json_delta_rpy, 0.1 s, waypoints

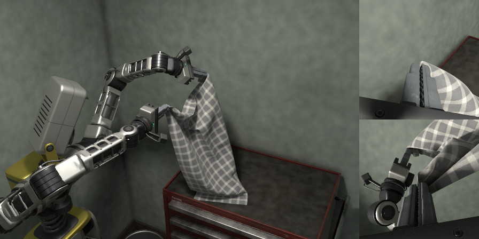R 357 297 1444, 4 100 0, -11 0 -99, 2. L 383 557 1478, 49 75 -44, 55 -66 -51, 2. Camera 1049 -747 2138, -44 74 -51, 87 49 -5

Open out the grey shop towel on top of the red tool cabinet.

{"right": {"position": {"x": 8.0, "y": -1.9, "z": 46.5}, "rotation": {"roll": 3.9, "pitch": -16.4, "yaw": -2.0}, "grip": 0.00}, "left": {"position": {"x": 6.5, "y": 31.6, "z": 38.4}, "rotation": {"roll": 10.4, "pitch": 0.2, "yaw": -2.9}, "grip": 0.00}}
